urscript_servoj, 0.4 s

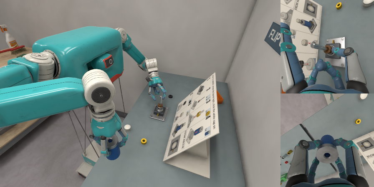R joints 76 84 -66 117 -80 89 -151, 399 -345 1081, 1 0 -100, 93 37 1, 44, tips 0 -28 123, 28 0 123, 0 29 122, -29 0 123. L joints 21 36 -34 131 -143 71 -76, 406 103 955, 49 -55 -68, -74 -68 2, 36, tips 0 25 123, 98 0 106, 0 -25 124, 17 0 79. Torso joints 505. Base. Camera 611 -556 1481, -36 73 -58, 90 44 0
servoj([1.3256, 1.4628, -1.1460, 2.0422, -1.3914, 1.5447, -2.6364]) # right
rq_move(166) # right
set_thumb([0.000, -0.028, 0.123]) # right
set_index([0.028, 0.000, 0.123]) # right
set_middle([0.000, 0.029, 0.122]) # right
set_ring([-0.029, 0.000, 0.123]) # right
servoj([0.3598, 0.6203, -0.5909, 2.2783, -2.4938, 1.2457, -1.3317]) # left
rq_move(182) # left
set_thumb([0.000, 0.025, 0.123]) # left
set_index([0.098, 0.000, 0.106]) # left
set_middle([0.000, -0.025, 0.124]) # left
set_ring([0.017, 0.000, 0.079]) # left
set_torso([0.505])
set_base([0.000, 0.000, 0.0000])

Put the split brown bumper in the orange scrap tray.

servoj([1.3269, 1.4630, -1.1452, 2.0427, -1.3902, 1.5460, -2.6358]) # right
rq_move(196) # right
set_thumb([0.000, -0.016, 0.118]) # right
set_index([0.010, -0.001, 0.116]) # right
set_middle([0.000, 0.012, 0.116]) # right
set_ring([-0.011, -0.001, 0.116]) # right
servoj([0.3797, 0.5633, -0.6421, 2.1694, -2.5420, 1.1874, -1.3564]) # left
rq_move(181) # left
set_ring([0.017, 0.000, 0.080]) # left
